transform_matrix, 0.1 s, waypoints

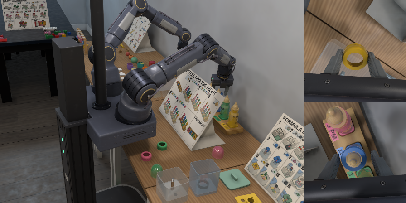R 658 -13 139, 13 26 -96, 89 -45 0, 62. L 571 237 189, 0 0 -100, -93 -38 0, 48. Base. Camera -490 -1265 954, 44 76 -47, 87 -49 3
right matrix: 0.432 0.892 0.133 0.658 0.853 -0.452 0.261 -0.013 0.293 0.001 -0.956 0.139; gripper: 0.062
left matrix: 0.376 -0.926 0.003 0.571 -0.926 -0.376 0.002 0.237 -0.001 -0.003 -1.000 0.189; gripper: 0.048
base: 0.000 0.000 0.000

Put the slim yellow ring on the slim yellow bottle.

right matrix: 0.419 0.899 0.128 0.658 0.858 -0.439 0.269 -0.013 0.298 -0.003 -0.955 0.151
left matrix: 0.376 -0.926 0.001 0.589 -0.926 -0.376 -0.002 0.239 0.002 -0.001 -1.000 0.217; gripper: 0.041
